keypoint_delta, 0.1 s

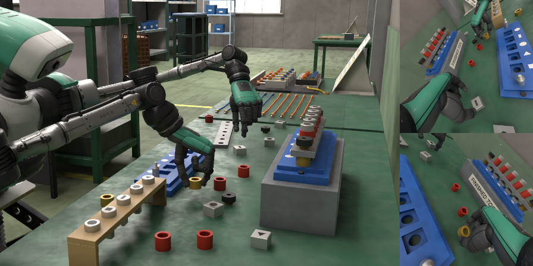R -8 377 995, -1 100 0, 98 1 21, 11, tips 15 28 124, 15 65 125, 7 44 69, -10 40 61, -21 39 55. L 114 337 1292, 0 100 -1, -26 1 96, 28, tips 15 -18 125, 15 -76 125, 6 -44 75, -10 -40 66, -21 -39 59. Base. Camera 410, 0 26 97, 100 0 0

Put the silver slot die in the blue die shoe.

R499488544512499503490499498t501514495i502486495m500500497r500501497l500500498 L500500500502500496500500505t500500500i500500500m500500500r500500500l500500501 B500500500
